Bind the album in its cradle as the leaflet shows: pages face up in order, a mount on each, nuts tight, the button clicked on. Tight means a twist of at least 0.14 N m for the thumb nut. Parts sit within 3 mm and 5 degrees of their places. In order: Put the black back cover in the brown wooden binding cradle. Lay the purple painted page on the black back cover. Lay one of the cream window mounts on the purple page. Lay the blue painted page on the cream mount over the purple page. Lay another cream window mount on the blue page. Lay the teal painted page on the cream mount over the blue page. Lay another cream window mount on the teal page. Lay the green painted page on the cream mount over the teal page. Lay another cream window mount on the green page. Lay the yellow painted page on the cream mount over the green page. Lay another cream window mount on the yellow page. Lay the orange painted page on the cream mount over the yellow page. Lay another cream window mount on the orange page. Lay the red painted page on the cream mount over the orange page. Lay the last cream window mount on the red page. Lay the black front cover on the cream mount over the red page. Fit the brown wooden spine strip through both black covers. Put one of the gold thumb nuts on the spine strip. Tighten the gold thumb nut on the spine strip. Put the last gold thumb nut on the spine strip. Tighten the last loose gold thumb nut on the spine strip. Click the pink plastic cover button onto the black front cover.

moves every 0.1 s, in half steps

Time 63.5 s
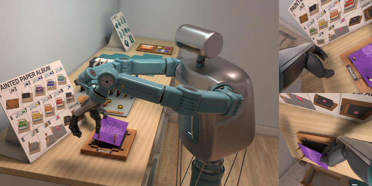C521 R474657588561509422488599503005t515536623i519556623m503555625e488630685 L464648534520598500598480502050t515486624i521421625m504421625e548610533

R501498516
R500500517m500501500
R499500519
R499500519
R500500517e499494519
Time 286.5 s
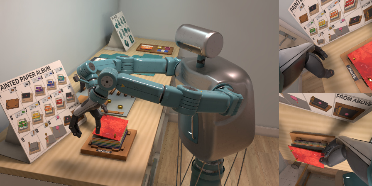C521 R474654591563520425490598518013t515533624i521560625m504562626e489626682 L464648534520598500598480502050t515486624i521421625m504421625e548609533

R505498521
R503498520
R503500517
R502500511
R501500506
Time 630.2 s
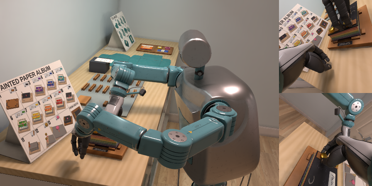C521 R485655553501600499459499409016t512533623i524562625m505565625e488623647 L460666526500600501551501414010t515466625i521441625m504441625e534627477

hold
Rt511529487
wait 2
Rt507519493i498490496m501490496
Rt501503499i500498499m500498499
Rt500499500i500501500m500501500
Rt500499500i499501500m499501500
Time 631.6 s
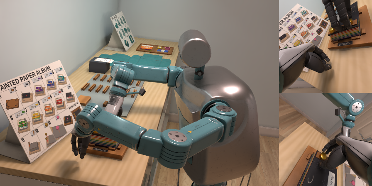C521 R484655553500600499461499408038t515521624i524574625m506574625e488624647 L459666526500600501551501414010t515466625i521441625m504441625e534627477

hold
Ri500498500
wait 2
R500484502i500501500
R498468506500502500500t500498500i500502500m500502500
R494466530500508500500
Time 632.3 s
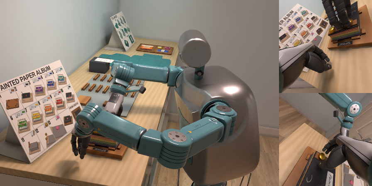C521 R484651554500600499461499408039t515520625i524574625m506574625e488622647 L459666526500600501551501414010t515466625i521441625m504441625e534627477

R489472559500512500500
R487480577500514500500t500498500i500502500m500502500
R487488583500516500500
R485492585502518498500t500497500i500503500m500503500e509494578
R483496587502518498500t500498500i500501500m500501500
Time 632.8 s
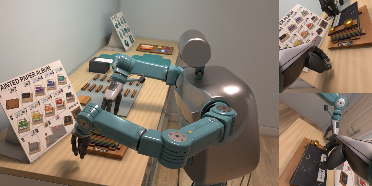C521 R481647571500600498450499413045t515517625i524577625m506577626e488620665 L459666526500600501551501414010t515466625i521441625m504441625e534627477

R483498587502516500500t500497500i500503500m500503500
R483502585502514500500i500502500m500501500
R479504583502514498500t501497500i500503500m500502500
R477508584500514498500
R477512582500514500500i500502500m500502500
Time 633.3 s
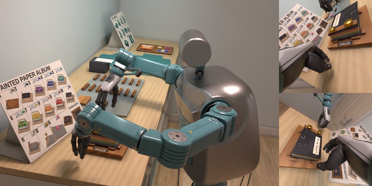C521 R476647597501600499437500422052t515513625i524580625m506580626e494623685 L459666526500600501551501414010t515466625i521441625m504441625e534626477

R479514581502514500500t500498500i500502500m500502500e536508568
R477514582502514500500
R477514584502514500500t500498500i500502500m500502500
R475516584500514500500i500501500
R475516582500512500500t500498500i500501500m500502500
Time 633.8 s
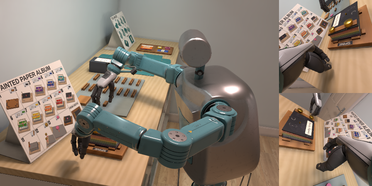C521 R470651617501600499428500430056t515512625i524582625m506582626e505626703 L459666526500600501551501414010t515466625i521441625m504441625e534626477

R477514582502512500500i500501500
R475514582502514500500i500502500m500502500
R475518580500514498500
R474524574500512498500i500501500
R473532558502508500500
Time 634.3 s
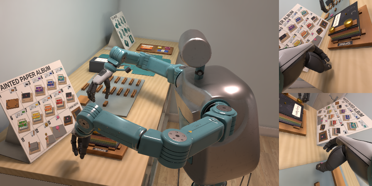C521 R463655638501600499421500439059t515510625i524584625m506584625e518628715 L459666526500600501551501414010t515466625i521441625m504441625e534626477

R472538542502506500500
R476534528500504500500
R483526519
R493514510500502502500
hold
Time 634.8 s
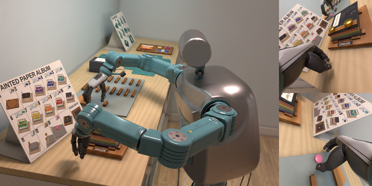C521 R457663648501600499418500443060t515510625i524584625m506584625e521631717 L459666526500600501551501414010t515466625i521441625m504441625e534626477

hold
hold
R498502500t500501500i500499500m500499500
R498508502t500507499i500496500m500496499
R500514502t500503500m500496500
R500516504t500509499i500495500m500495499
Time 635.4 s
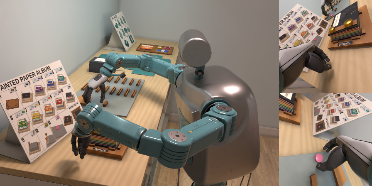C521 R457665648501600499418500443053t515514624i524581625m506582625e522631717 L459666526500600501551501414010t515466625i521441625m504441625e534626477

R500516502t500501500i500498500m500499500
R500516502t500503500i500498500m500498500e502496502
R500512500t501510498i500494499m500494499
R498508500t500501500i500499500m500500501
Rt500507499i500495500m500496500
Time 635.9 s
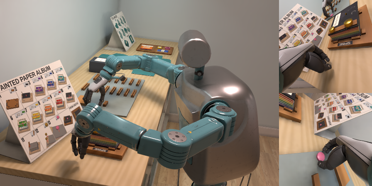C521 R457668648501600499418500443041t516521624i524576625m506577624e522631718 L459666526500600501551501414010t515466625i521441625m504441625e534627477

R500502500t499494501i500502501m500501501
Ri500501500
hold
hold
R500502500
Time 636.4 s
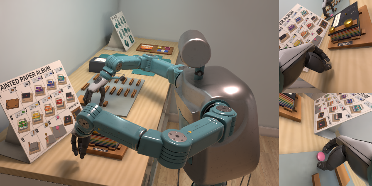C521 R457669648501600499418500443046t515517624i524577625m506577625e522631718 L459666526500600501551501414010t515466625i521441625m504441625e534627477

hold
R502504500
R502506498
hold
R500502500
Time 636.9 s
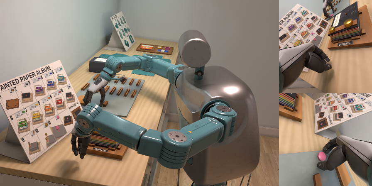C521 R457670648501600499418500443046t515517624i524577625m506577625e523631718 L459666526500600501551501414010t515466625i521441625m504441625e534627477

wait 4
R500502500
hold
R500502500
R500502500
hold
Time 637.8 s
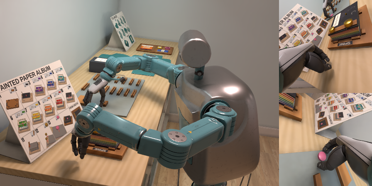C521 R457670648501600499418500443046t515517624i524577625m506577625e523632718 L459666526500600501551501414010t515466625i521441625m504441625e534627477

R500502500
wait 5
R500502500
hold
R500502500
R500502500
